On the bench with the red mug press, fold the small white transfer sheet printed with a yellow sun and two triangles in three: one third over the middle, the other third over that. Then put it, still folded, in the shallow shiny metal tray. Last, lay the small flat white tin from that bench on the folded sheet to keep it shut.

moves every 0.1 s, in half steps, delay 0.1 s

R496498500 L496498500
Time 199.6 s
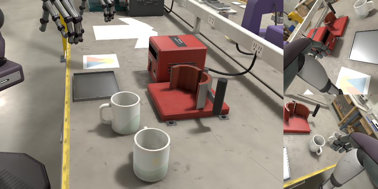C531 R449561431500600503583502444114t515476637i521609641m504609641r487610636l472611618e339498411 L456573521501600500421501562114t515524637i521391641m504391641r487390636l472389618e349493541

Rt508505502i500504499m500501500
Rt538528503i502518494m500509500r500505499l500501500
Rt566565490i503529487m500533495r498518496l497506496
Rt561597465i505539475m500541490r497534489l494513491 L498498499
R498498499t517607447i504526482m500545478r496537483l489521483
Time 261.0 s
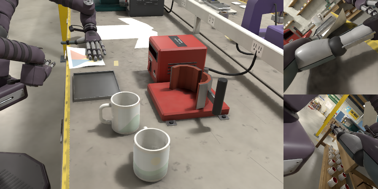C531 R394650513490590543486456588032t561618582i527660610m504670617r482661611l458637596e378561400 L445637555511594468485534593114t639503533i527340610m504329616r482341614l459364596e353559594

L496512498
L498498499500500500500
L498496499502500501500
L498494499
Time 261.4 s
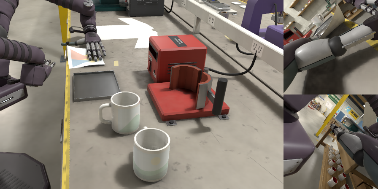C531 R394650513490590543486456588032t561618582i527660610m504670617r482661611l458637596e378561400 L445638555512594467485535592114t639503533i527340609m504328616r482340613l459364596e353561594

hold
hold
hold
hold
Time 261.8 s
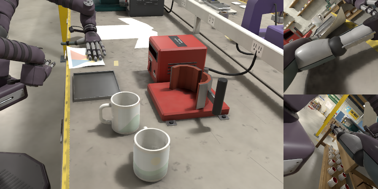C531 R394650513490590543486456588032t561618582i527660610m504670617r482661611l458637596e378561400 L445638555511594467485534593114t639503533i527340610m504329616r482340613l459364596e353560594

L496500498502500501500
hold
L496502498
hold
L496502500
L492502498502502501500
L484502496502504501500
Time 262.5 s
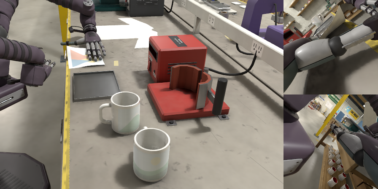C531 R394650513490590543486456588032t561618582i527660610m504670617r482661611l458637596e378561400 L445638555511594467485534593114t639503533i527340610m504329616r482340613l459364596e353560594

L476502494502506501500
L471502496502506501500
L469502495504508502500
L467502494
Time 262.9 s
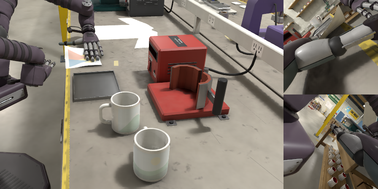C531 R394650513490590543486456588032t561618582i527660610m504670617r482661611l458637596e378561400 L442638554510594467487535593114t639503533i527340610m504328616r482340613l459364596e350560594

L467502494504508502500
L471502496
L475502496502506501500
L481502497
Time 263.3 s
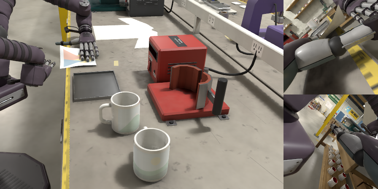C531 R394650513490590543486456588032t561618582i527660610m504670617r482661611l458637596e378561400 L437638554509594466490535593114t639503533i526340609m504328615r482339612l459364596e348559593

hold
hold
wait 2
R502500496500498500500
R505502494500496500500
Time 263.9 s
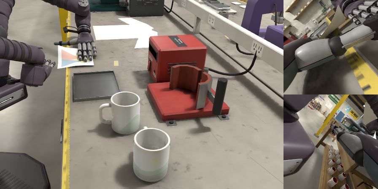C531 R394650513490590543486456588032t561618582i527660610m504670617r482661611l458637596e378561400 L436638554509594466491535593114t639503533i526340609m504328615r482339612l459364596e347560593

R513504493500494500500
R518506491500492500500 L498502499
R525504491500490500500
R531502489500490500500 L498504499
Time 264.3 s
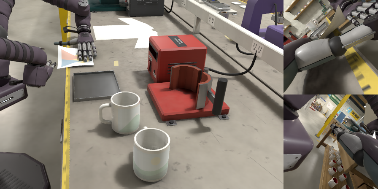C531 R396651512489590543483456588032t561618582i527660610m504670617r482661611l458637596e379562401 L436638554509594466491535593114t639503533i526340609m504328615r482339612l459364596e347560593

R534498491500492500500
R536496492500494500500 L496502498
R532490494500494500500
R528486494
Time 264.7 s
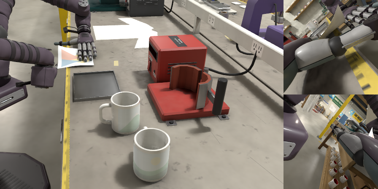C531 R401651510487589543480455587032t561618582i527660610m504670617r482661611l458637596e380564402 L436639553509593466491535593114t639503533i526340609m504328615r482339612l459364596e347560593

R518478496500496500500 L498502499
R512472495
R507466499500496500500
R507462499
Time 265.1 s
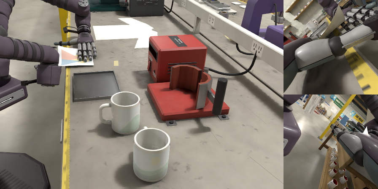C531 R404648510486589542478455587032t561618582i527660610m504670617r482661611l458637596e380562403 L436639553509593466491535593114t639503533i527340609m505328615r482339612l459364596e347560593

R508460502
R510462503501496498500
R508464502
R509466500500498500500
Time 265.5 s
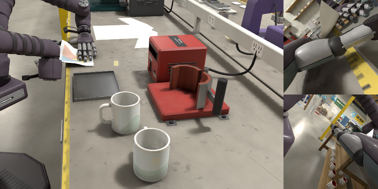C531 R406643510485589542477455586032t561618582i527660610m504670617r482661611l458637596e379560403 L436639553509593466491535593114t639503533i527340609m505328615r482339612l459364596e347560593

R510464498498498504500
R511460497497500505500
R512460499497500510500
R512462499495500513500
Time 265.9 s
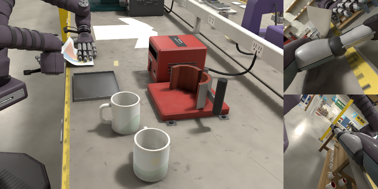C531 R407637510484590542476456586032t561618582i527660610m504670617r482661611l458637596e378558404 L436639553509593466491535593114t639503533i527340609m505328615r482339612l459364596e347560593

R517466502496500516500
R519468503494500515500
R525472504495500518500
R527474505495500518500
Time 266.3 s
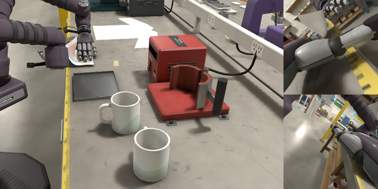C531 R410631510477589539479456587032t561618582i527660610m504670617r482661611l458637596e378556408 L436639553509593466491535593114t639503533i527340609m505328615r482339612l459364596e347560593

R527480505494500520500
R524484506493500517500
R520488504494500515500
R516492504496500512500
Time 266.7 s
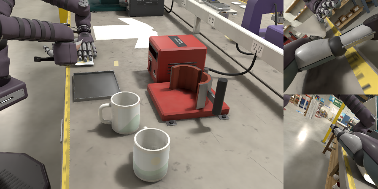C531 R414628511468587537484457589032t561618582i527660610m504670617r482661611l458637596e381558412 L436639553509593466491535593114t639503533i527340609m505328615r482339612l459364596e347560593

R510496503
L496504498
hold
L496502498
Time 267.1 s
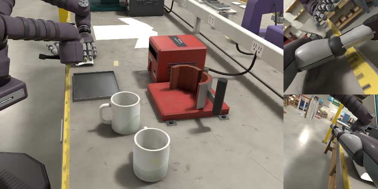C531 R416627511464586536485457589032t561618582i527660610m504670617r482661611l458637596e382559414 L436639553509593466491535593114t639503533i527340609m505328615r482339612l459364596e347560593

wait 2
R502498501499500502500 L497502501
R504498500498500504500 L497504501
R512500504498500508500
R515504506497500510500 L498502499
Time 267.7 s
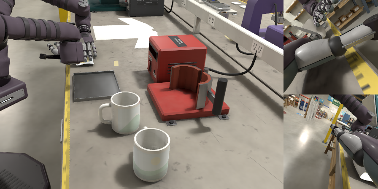C531 R416627512463586535486458589032t561618582i527660610m504670617r482661611l459637596e382560415 L436639553509593465491535593114t639503533i527339609m505328615r482339612l459364596e347560593

R513508509497500510500l500499500
R510510507 L496502498
R505510507
R502508505499500502500
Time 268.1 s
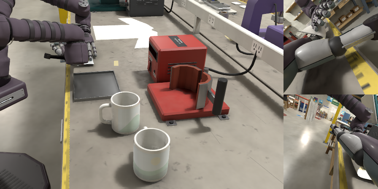C531 R418628513459585534488458590032t561618582i527660610m504670617r482661611l459636596e384562418 L436639553509593465491535593114t639503533i527339608m505328615r482339612l459364596e347560593

R500504504499500502500
hold
Rl499500500
L498504499
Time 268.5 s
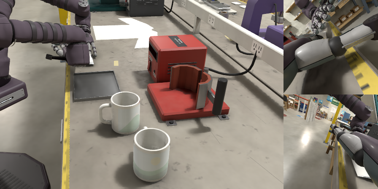C531 R418629513459585534488458590032t561618582i527660610m504670617r482661611l460636596e384563418 L436639553509593465491535593114t639503533i526339608m504328615r482339612l459364596e347560593

hold
L498502499
hold
R496498498
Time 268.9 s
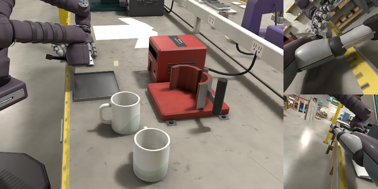C531 R418629514459585534488458590032t561618582i527660610m504670617r482661611l459636596e384563418 L436639553509593465491536593114t639503533i526339608m504328615r482339612l459364596e347560593

R495496497l498500501
R491494495 L496504498
R488490496
R482488495
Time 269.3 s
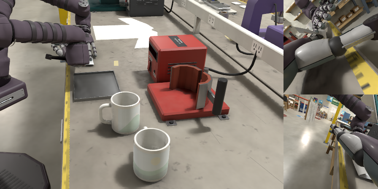C531 R418629513459585534488458590032t561618582i527660610m504670617r482661611l458637596e384563418 L436639553509593465491536593114t639503533i526339608m505328615r482339612l459364596e347560593

R480486496l501500500 L497502501
R474488493
R472492492
R471492491l500500499 L498502499
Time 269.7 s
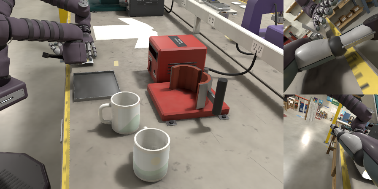C531 R415627513459585534488458590032t561618582i527660610m504670617r482661611l458636597e382560416 L436639553509593465491535593114t639503533i527340609m504328615r482339612l459364596e347560593

R471492491
R472494492
R477494492
R480496494
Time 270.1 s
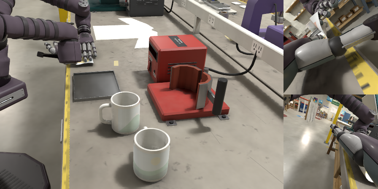C531 R411626512459585534488458590032t561618582i527660610m504670617r482661611l458636596e381558414 L436639553509593465491535593114t639503533i527340609m504328615r482339612l459364596e347560593

R484498496
hold
hold
R496498498
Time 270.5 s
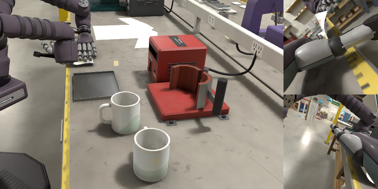C531 R409626511459585534488458590032t561618582i527660610m504670617r482661611l458636596e380557413 L436639553509593465491535593114t639503533i527340609m504328615r482339612l459364596e347560593

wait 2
R500500500
R503500499
R506502501501500498500
R509502500
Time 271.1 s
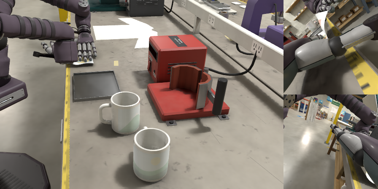C531 R409626511459585534488458590032t561618582i527660610m504670617r482661611l458636596e380557413 L436639553509593465491535593114t639503533i527340609m504328615r482339612l459364596e347560593

R510504503502500496500
R512506504
R514510503502500496500
R514510503500500496500
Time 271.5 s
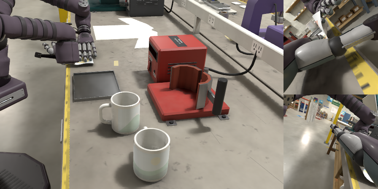C531 R411627512460585534488458590032t561618582i527660610m504670617r482661611l458636596e381558413 L436639553509593465491535593114t639503533i527340609m504328615r482339612l459364596e347560593

R512512502501500494500
R510512503501500494500
R506514501502500492500
R504514500
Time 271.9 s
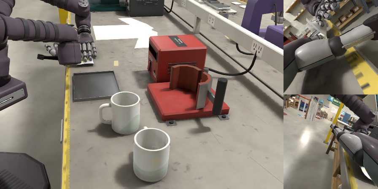C531 R413629512462586535486458590032t561618582i527660610m504670617r482661611l458636596e382559414 L436639553509593465491535593114t639503533i527340610m504328615r482339612l459364596e347560593

R503514499503500495500
R503512499503500495500
hold
R500506500
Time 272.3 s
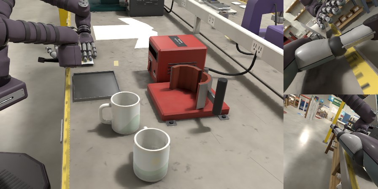C531 R414631512464586536485457589032t561618582i527660610m504670617r482661611l458636596e382560414 L436639553509593465491535593114t639503533i527340610m505328615r482339612l459364596e347560593

hold
Rl501500501
hold
Rl500499502
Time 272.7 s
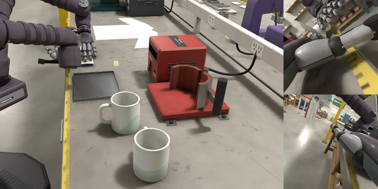C531 R414632512466587536485457589032t561618582i527660610m504670617r482661611l459637595e382561413 L436639553509593465491535593114t639503533i527340610m504328615r482339612l459364596e347560593

hold
Rl499498502
hold
hold
R496496498l499498501
